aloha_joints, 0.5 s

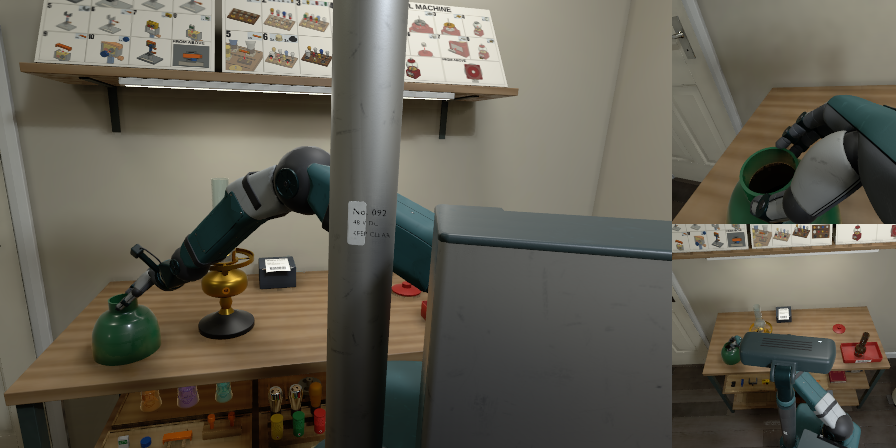R joints -68 60 68 -8 63, 335 768 125, -29 71 -64, 93 38 0, 52, tips 15 13 124, 21 80 126, 4 79 125. Torso joints 618. Camera -349 129 504, 95 21 -23, 22 -97 2
[-1.181, 1.051, 1.188, -0.133, 1.107, 0.54, 0.015, 0.013, 0.124, 0.021, 0.080, 0.126, 0.004, 0.079, 0.125, 0.618]

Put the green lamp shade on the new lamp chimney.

[-1.182, 1.010, 1.202, -0.107, 1.108, 0.38, 0.016, 0.030, 0.122, 0.021, 0.068, 0.124, 0.004, 0.071, 0.124, 0.618]
